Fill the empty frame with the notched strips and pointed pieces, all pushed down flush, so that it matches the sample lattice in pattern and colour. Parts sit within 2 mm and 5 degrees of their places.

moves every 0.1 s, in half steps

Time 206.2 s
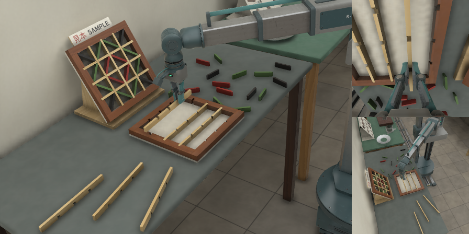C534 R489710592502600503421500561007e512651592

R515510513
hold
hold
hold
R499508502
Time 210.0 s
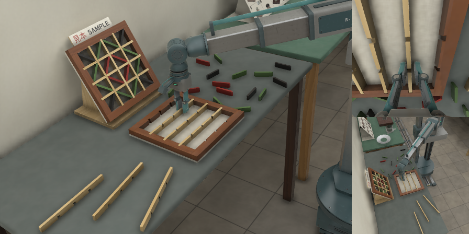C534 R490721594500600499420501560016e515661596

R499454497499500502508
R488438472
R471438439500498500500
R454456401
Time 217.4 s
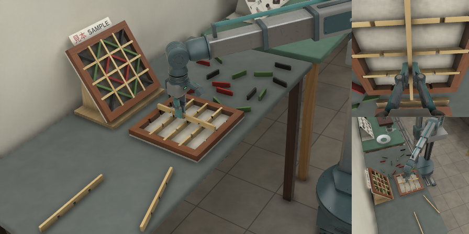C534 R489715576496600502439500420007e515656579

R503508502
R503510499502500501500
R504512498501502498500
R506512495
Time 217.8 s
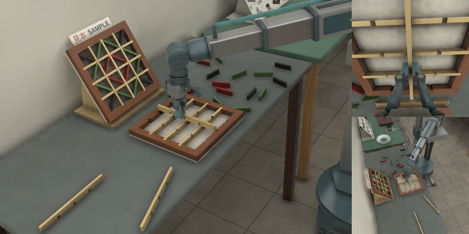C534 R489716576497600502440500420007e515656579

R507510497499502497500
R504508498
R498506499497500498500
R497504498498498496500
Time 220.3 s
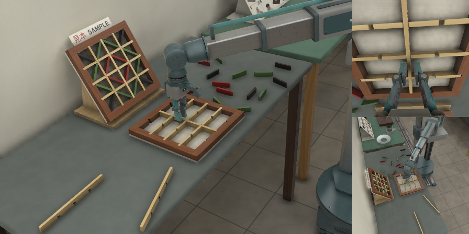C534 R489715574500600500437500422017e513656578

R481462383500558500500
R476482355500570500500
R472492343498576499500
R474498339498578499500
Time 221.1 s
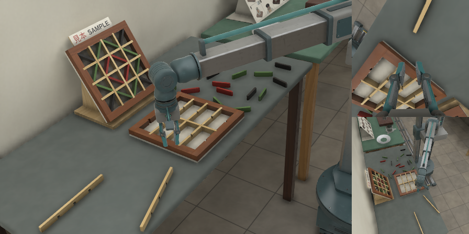C534 R481710527500600500401500490024e504652536

R480504363499568502500
R484510385499558502500
R488516412497546501500
R491520443498532499500
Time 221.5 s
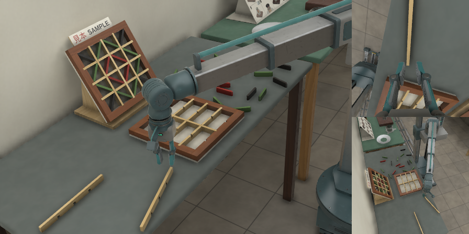C534 R477711507500600500403500524024e500653518

R494514469
hold
hold
hold
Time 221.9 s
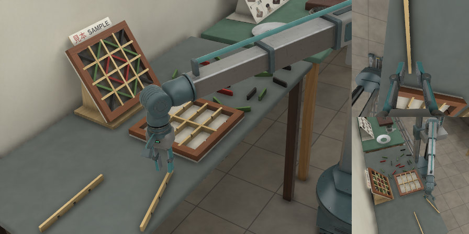C534 R477713503500600500405500532024e499654515

R492506470
R484514443
R476526418
R477536416
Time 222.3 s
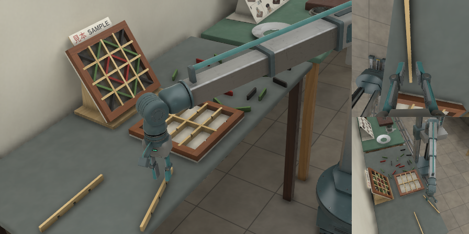C534 R474716494500600500405500532024e497656508

R483544440
R491546467
R498536489
hold
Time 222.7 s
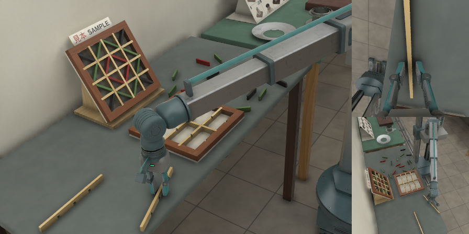C534 R473723489500600500405500532024e494662501

hold
R500500500499500502476
R500500500
hold
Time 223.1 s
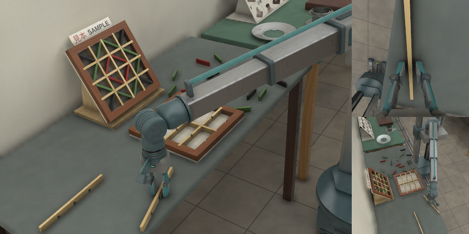C534 R473723489500600499405500532023e494663501

hold
hold
hold
hold
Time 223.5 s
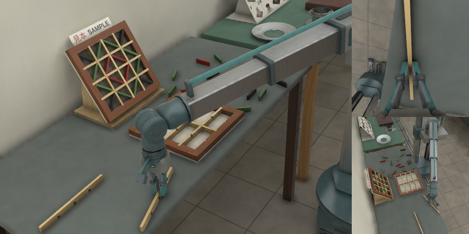C534 R473723489500600499405500532007e495663501

hold
hold
hold
R500478500
R499454504501498498500
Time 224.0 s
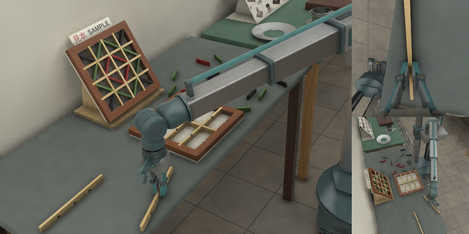C534 R473722489500600499405500532007e495663501

R502428528501482498500
R504420561503464499500
R506436604503446499500
R511458636503436499500
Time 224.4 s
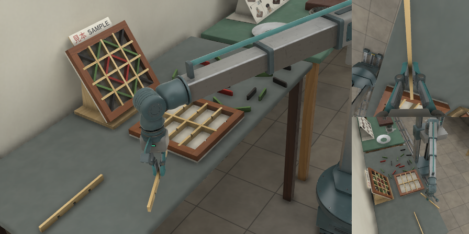C534 R473710499500600501401500512007e495652508

R513486654503428499500
R512498659503426499500
R512500659504424501500
R508496661503426502500
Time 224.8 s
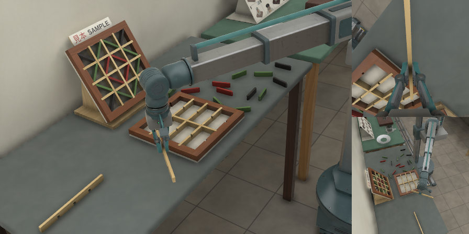C534 R476709525500600502404500471007e499651530

R509498664503424502500
R510504665502426501500
R513512654503430502500
R513516640503438502500
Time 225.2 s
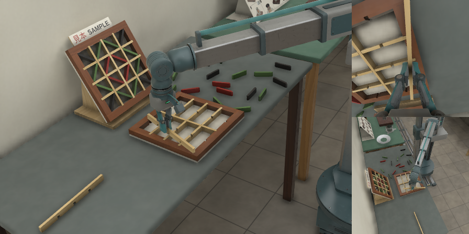C534 R477710551498600502423500436007e502651554

R513520608503450502500
R509520579502462501500
R505516545
hold
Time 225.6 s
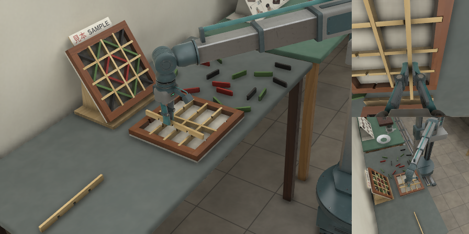C534 R479713563496600502438500421007e505654567

R501504506501496498500
hold
R500500500
hold
R500500500
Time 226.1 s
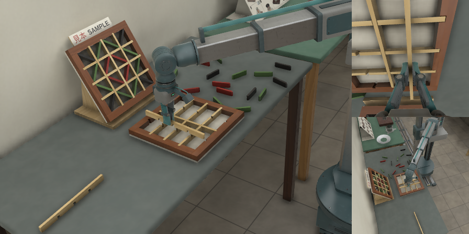C534 R479713564497600503439500421007e505654567

R501504498
R503508499
R503508499
R502508501501498503500
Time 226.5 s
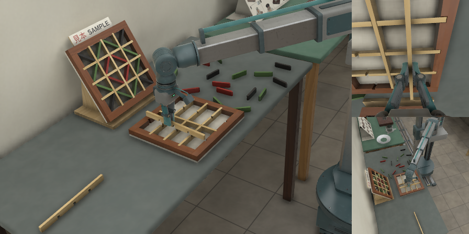C534 R479714564497600503439500421007e505655567

R502504501
R503504502500496500500
R503502502500496500500
R502504501
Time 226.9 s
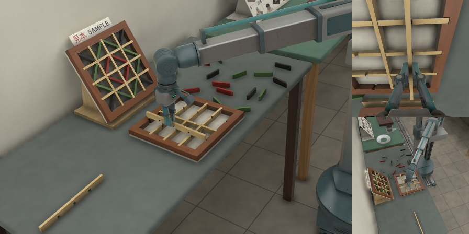C534 R480715564496600503441500420007e506655568

R500508500500500500500
R499510497500502500500
R503512495498504499500
R503512495498504499500
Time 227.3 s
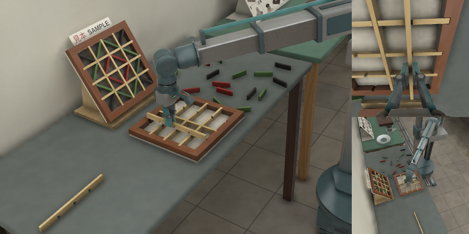C534 R480715564497600502440500420007e506656568

R505512496498504499500
R503512495498502499500
R502510494498500499500
R500508493498496499500
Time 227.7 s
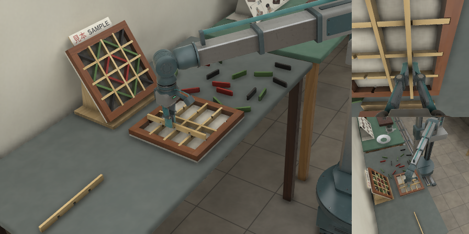C534 R480716564498600501440500420007e505657568

R498508492
R498510492
R499514497499500497500
R499524502498502496500
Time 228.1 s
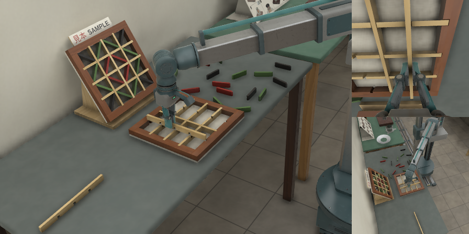C534 R480716563498600501441500419007e505657568

R499538502
R499544502496502495500
R497546501
hold
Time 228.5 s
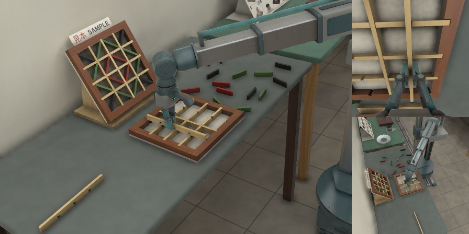C534 R480718563500600500441500420008e504658568

hold
hold
hold
R500514500501502498514
R500506500501502498507
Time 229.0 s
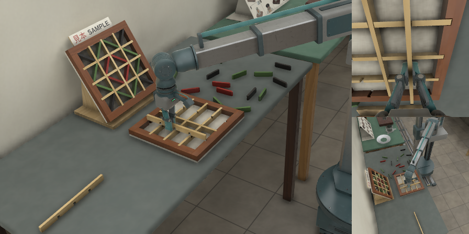C534 R480719563500600500440500420007e504659569

R500504500
hold
R503492499
hold
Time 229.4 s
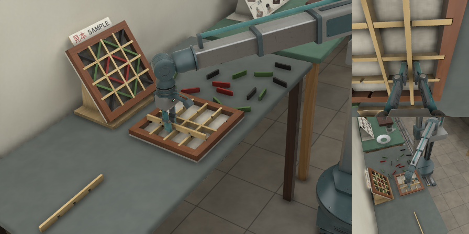C534 R480719563501600500440500420014e504659569

R500500500500500500486
hold
hold
hold
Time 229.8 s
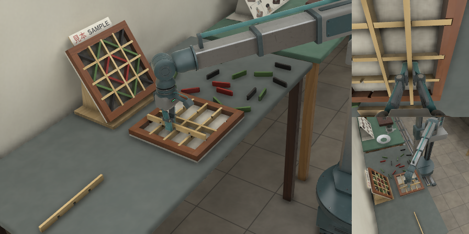C534 R480719563501600500440500420007e504659568

hold
hold
hold
hold
R500500500500500500514
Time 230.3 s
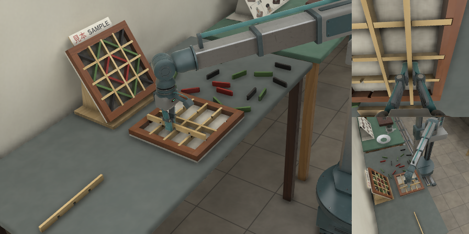C534 R480719563501600500440500420007e504659569

R500500500500500500507
hold
hold
hold
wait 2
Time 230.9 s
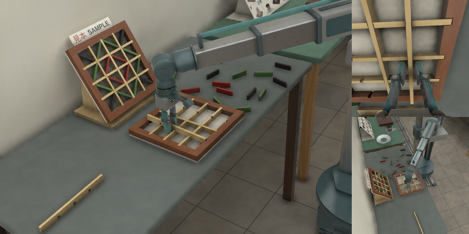C534 R480719563501600500440500420021e504659569

hold
R500500500500500500480
hold
hold
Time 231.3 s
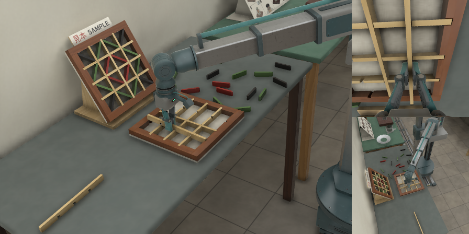C534 R480719563501600500440500420008e504659569

hold
hold
hold
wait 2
R500500500500500500515
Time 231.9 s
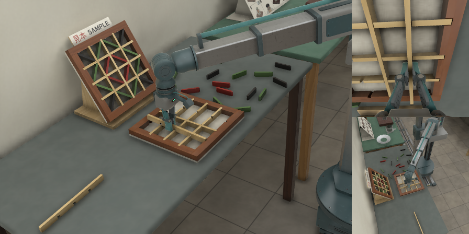C534 R480719563501600500440500420007e504659569

R500500500500500500507
hold
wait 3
R500502500
hold
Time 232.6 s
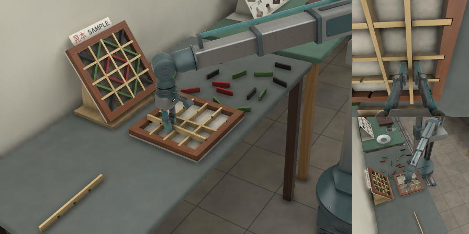C534 R480719563501600500440500420014e504659569

R500502500500500500486
R500500500
hold
hold
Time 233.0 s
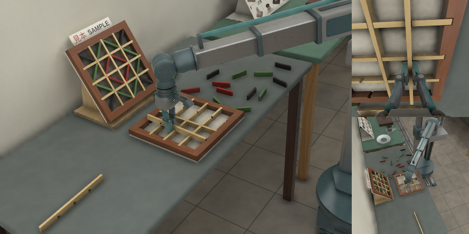C534 R480719563501600500440500420008e504659568

hold
hold
hold
hold
R500504500
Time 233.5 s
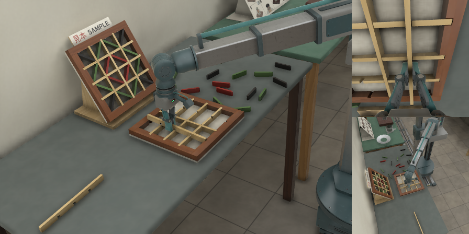C534 R480719563501600500440500420007e504659568

R501506498501500503500
R499508497
R498508496
R496508495
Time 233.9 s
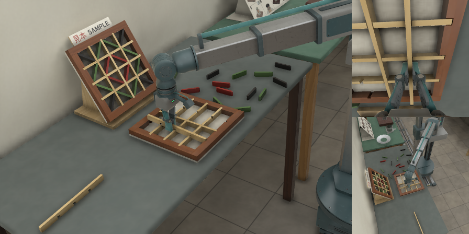C534 R480719563500600500440500420007e504660569

R497508493
R496508492
hold
R496506492
R493506493
hold
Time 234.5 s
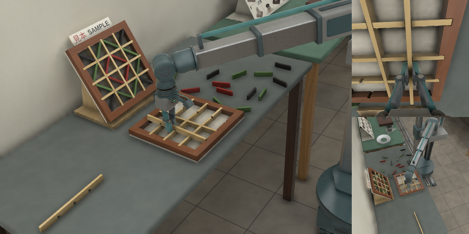C534 R480719563501600501440501420007e504660568

hold
R493508495499500502500
R497512498
R497514501
R496518502
R496524502500500500500
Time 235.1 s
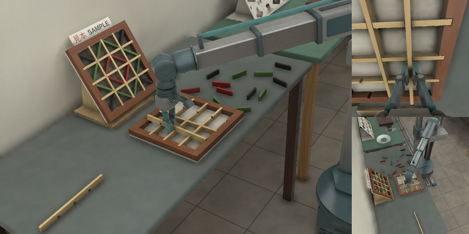C534 R480719563500600500440500420007e504660568

R494530501
hold
hold
hold
R497520498
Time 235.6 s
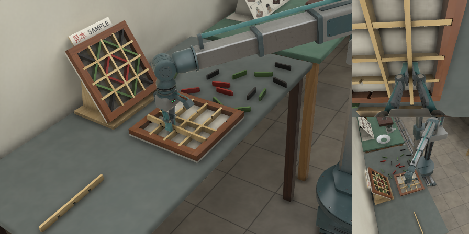C534 R480719563500600500440500420007e503660568

R499510497502500501500
R499508497
R501508498
R502508501
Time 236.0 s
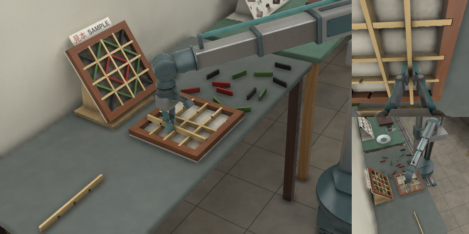C534 R480719563500600500440500420007e504660568

R503508502
R505508503
hold
R505502503
R504502505
R505502506
